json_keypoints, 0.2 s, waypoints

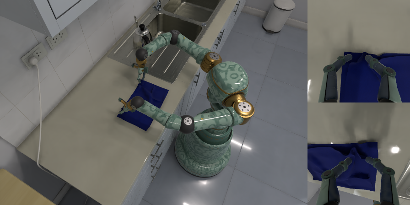R 449 -252 889, 12 24 -96, -69 -68 -26, 23, tips 0 -17 96, 0 17 96. L 601 -85 890, 45 -42 -79, -70 -71 -2, 22, tips 0 16 96, 0 -16 97. Camera 602 538 1869, -15 -53 -84, -96 28 0
{"right": {"points": [434.2, -281.0, 1004.9, 463.4, -237.3, 894.9, 434.2, -266.2, 883.9], "thumb": [0.0, -16.9, 96.1], "index": [0.0, 16.6, 96.3]}, "left": {"points": [546.8, -34.3, 984.6, 586.7, -99.6, 889.9, 615.8, -70.0, 890.9], "thumb": [0.0, 16.4, 96.1], "index": [0.0, -16.0, 96.7]}}

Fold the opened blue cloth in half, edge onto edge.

{"right": {"points": [436.6, -281.3, 994.8, 465.8, -237.7, 884.8, 436.7, -266.5, 873.9], "thumb": [0.0, -17.0, 96.1], "index": [0.0, 16.7, 96.3]}, "left": {"points": [547.9, -35.4, 974.7, 587.8, -100.5, 879.8, 616.8, -71.0, 880.9], "thumb": [0.0, 16.5, 96.1], "index": [0.0, -16.0, 96.6]}}
